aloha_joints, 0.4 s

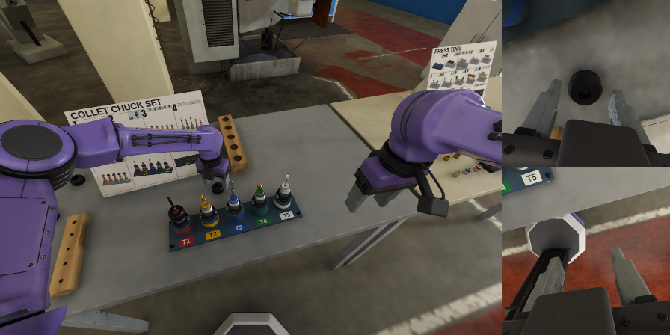R joints 154 68 50 131 -24 -113 82, 356 -248 1104, 1 0 -100, 19 -98 0, 59. L joints 111 20 48 83 -43 -71 -128, 558 123 896, 0 0 -100, 26 97 0, 60. Torso joints 760. Base. Head 0 49. Camera 128 0 1474, 66 0 -75, 0 -100 0
[1.937, 0.353, 0.830, 1.445, -0.748, -1.245, -2.226, 0.64, 2.683, 1.194, 0.869, 2.286, -0.426, -1.976, 1.423, 0.63, 0.760, 0.000, 0.000, 0.000, -0.001, 0.849]

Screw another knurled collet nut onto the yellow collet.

[1.910, 0.342, 0.819, 1.438, -0.773, -1.210, -2.229, 0.64, 2.683, 1.194, 0.869, 2.286, -0.426, -1.976, 1.423, 0.63, 0.760, 0.000, 0.000, 0.000, -0.002, 0.849]
